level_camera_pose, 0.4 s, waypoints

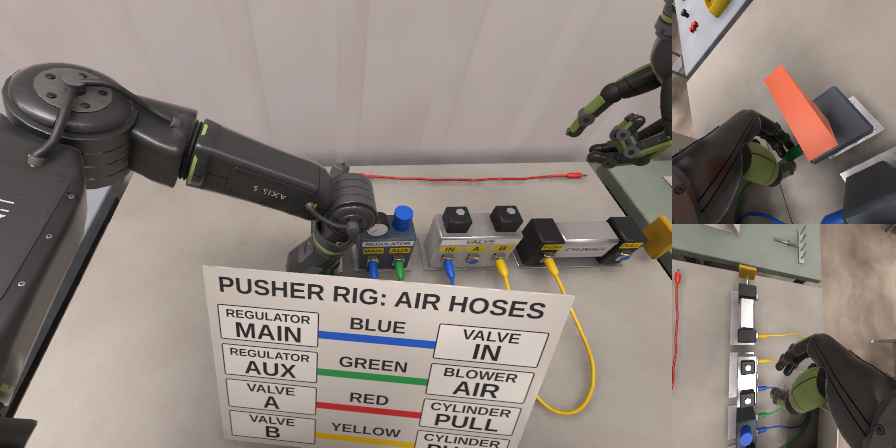R 321 269 339, -39 88 26, 74 47 -49, 25, tips 15 27 124, 24 67 126, 6 67 126, -10 40 66, -21 39 60. L -22 548 289, 31 95 -3, 95 -30 4, 10, tips 15 -32 125, 24 -60 126, 7 -55 126, -10 -40 66, -22 -39 60. Base. Camera 603, 0 79 61, 100 0 0
R580567335461588526574547451025t500500500i500500500m500500500r500500500l500500500 L494637322531595497595470504010t500500500i500500500m500500500r500500500l500500500 B500500500

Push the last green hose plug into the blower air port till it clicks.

R580567335461588525574547451025t500500501r500500499 L494637322531595497595469504000t502484495i498510497m499507496r500500497l501500498
